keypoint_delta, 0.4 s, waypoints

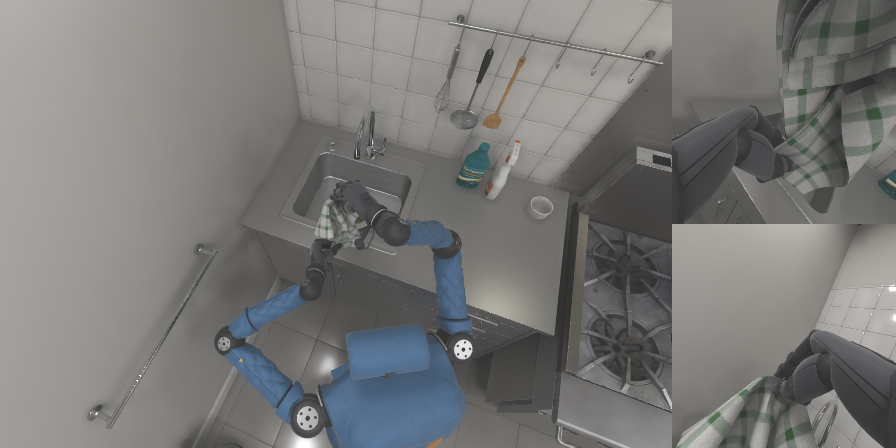R -29 841 539, -55 72 42, -30 -64 70, 0, tips 16 36 124, 24 53 126, 6 53 126, -13 48 121. L -36 1105 523, 70 47 53, 60 0 -80, 0, tips 16 -36 124, 24 -51 125, 6 -50 125, -13 -48 121. Camera 1491, -3 88 48, 100 4 0

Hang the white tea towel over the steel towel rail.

R501400498500497503503503496t505535484i498478490m500488494r500500500 L501401498500499500500499500t505467483i498521490m500510494r499500500
